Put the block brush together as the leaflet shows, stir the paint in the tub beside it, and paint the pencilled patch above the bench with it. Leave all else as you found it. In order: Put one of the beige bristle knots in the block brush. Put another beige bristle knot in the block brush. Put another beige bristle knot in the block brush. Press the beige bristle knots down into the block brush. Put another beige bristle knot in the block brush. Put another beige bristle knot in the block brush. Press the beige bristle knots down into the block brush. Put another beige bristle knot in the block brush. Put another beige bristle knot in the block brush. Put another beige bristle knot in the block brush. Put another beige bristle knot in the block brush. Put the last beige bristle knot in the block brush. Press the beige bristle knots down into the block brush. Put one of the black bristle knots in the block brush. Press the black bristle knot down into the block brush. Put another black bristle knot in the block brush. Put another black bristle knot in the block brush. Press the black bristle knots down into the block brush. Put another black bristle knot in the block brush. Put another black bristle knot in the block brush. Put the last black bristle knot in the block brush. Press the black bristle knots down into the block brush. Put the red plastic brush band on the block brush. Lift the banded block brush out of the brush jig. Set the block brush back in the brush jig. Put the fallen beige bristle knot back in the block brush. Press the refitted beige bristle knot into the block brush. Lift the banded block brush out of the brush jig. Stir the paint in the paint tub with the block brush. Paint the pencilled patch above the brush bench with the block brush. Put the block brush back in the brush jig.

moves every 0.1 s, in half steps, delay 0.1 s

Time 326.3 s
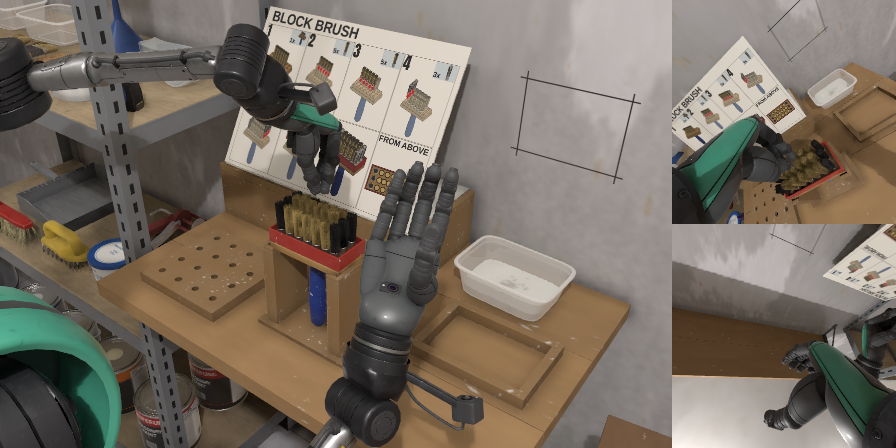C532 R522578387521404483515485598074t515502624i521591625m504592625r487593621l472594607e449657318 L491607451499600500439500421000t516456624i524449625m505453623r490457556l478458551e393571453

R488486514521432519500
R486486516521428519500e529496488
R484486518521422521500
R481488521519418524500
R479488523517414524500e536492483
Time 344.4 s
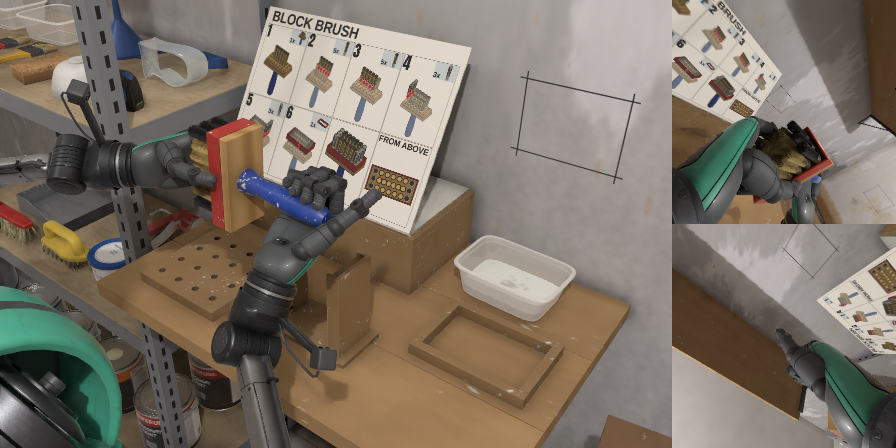C532 R491582415501400501563501578000t565596579i522549574m505549575r488550578l470555581e489641317 L464594440578501437437500422055t515490624i521420625m504420625r487420621l473412609e328609454

Rr500499498 Lt500495500i500502500m500501500r500501500
Rm500500498r500499498l500498498 Lt500501500i500499500m500499500r500499500
Ri500500498m500500498l500498498 Lt500501500i500499500m500499500r500499500l500499500
Rm500500498r500499498l500498498 Lt501501500i500498500m500498500r500498500l500498499
Ri500499497m500499497r500499497 L500500500t501502500i500497500m500497500r500497500l500498499
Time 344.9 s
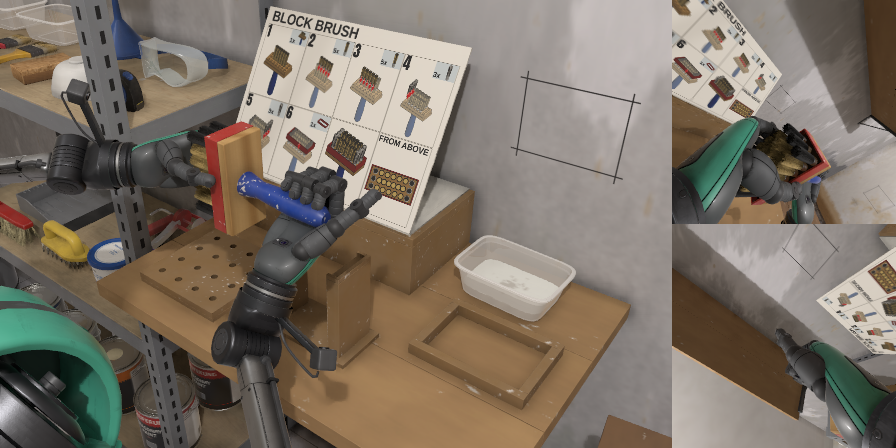C532 R491582415500400501563501578000t565596579i522549574m505550575r488548576l470552578e489641317 L464594440578501437437500422058t514492624i521419625m504419625r487419621l472410609e328609454

Lt501505500i500493500m500493500r500493500l500494498
Rl500499499 Lt501510500i500488500m500489500r500488500
Ri500499497m500500497r500499497 Lt501510500m500490500l499489495
Rm500500497 Lt501506500r500493500l499493497
Rm500500497l501499499 Lt501500500l500496498
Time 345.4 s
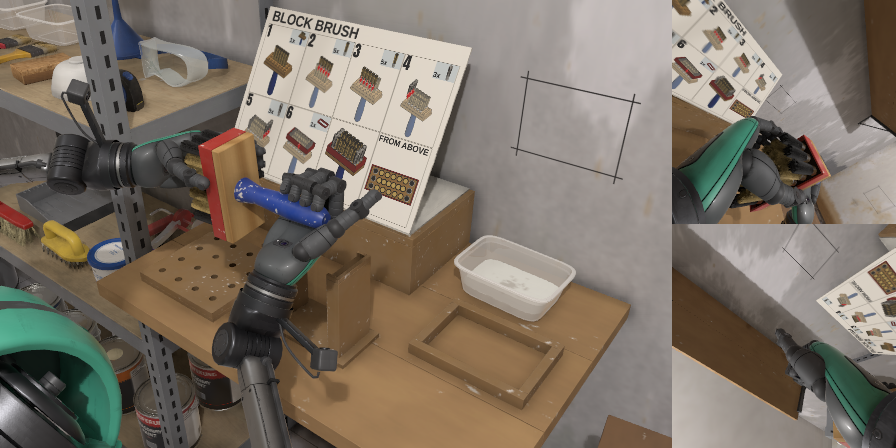C532 R491583415500400501563501578000t565596579i522548573m505548574r488547574l470550576e489640317 L464594440578500437437500422081t515503624i521407626m503407625r487407621l473404607e328609454

Ri500500497m500500497r500499497 Lt500498500l500499499
Rm500500497l500499499 Ll500501501
Rl500499499 Lt499498500l500502501
Rm500500497
Ri500500497l500499499
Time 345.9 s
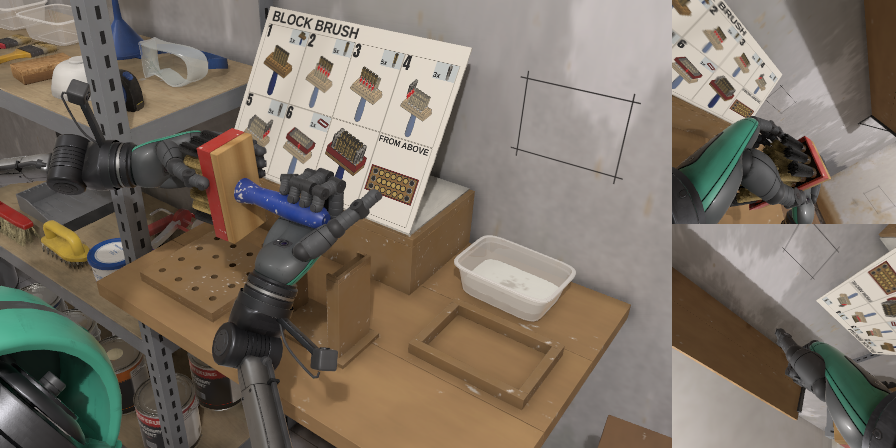C532 R491583415500400501563501578000t565596579i522547572m505547573r488545573l471549575e489640317 L464594440578500437437500422081t515503624i521406626m503406625r487405621l472403606e328609454

Rl500499499
Rm500500497 Lt500501501i500497500m501497500r500497500l500498499
Rl500499499 L497498496t500508500i500495501m501491500r500493500l499494497
Rl500499499 L493498495t501511498i500489499m500488500r500489500l499492496
Rm500500496r500500497 L480500505t501511497m500491500
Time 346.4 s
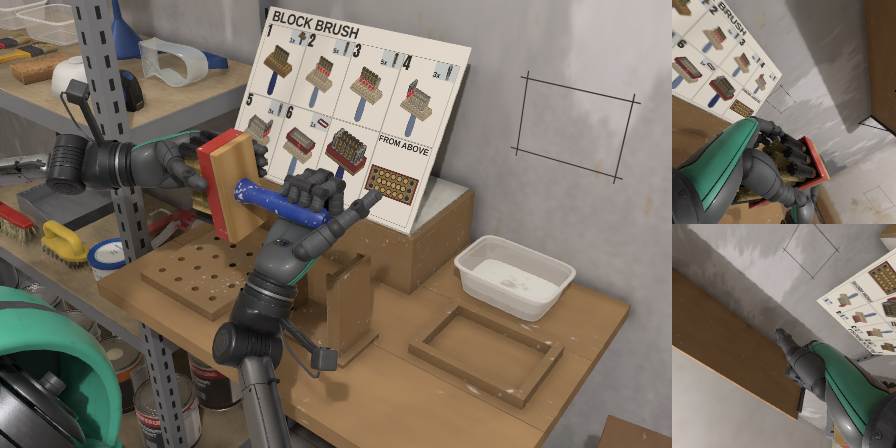C532 R491583415500400501563501578000t565596579i522547572m505547573r488545573l471548574e489640317 L464594439578500437437500422091t515507624i521401626m504400625r487401621l472400605e328609454

Ri501500497l500499499 L464500519t500505499
Rr500500497l500499499 L446502535t500501500
Rm500500496r500500497 L434502547t500498501
Ri500500497l500499499 L430498554
Rr500500497 L432496551
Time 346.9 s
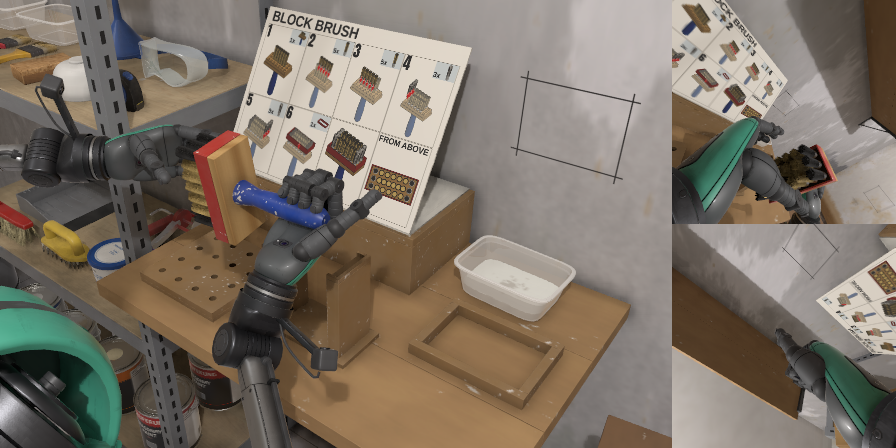C532 R491583415500400501563501578000t566595579i523546572m505546572r488544572l471546573e489640317 L450594449578500437437500422096t515513623i521396625m504394625r487394621l471396602e314592450

Rm500500496l500499499 L456498532
Ri500500497r500500497 L483500510
Rl500499499
hold
Ri500500496r500500497l501499499
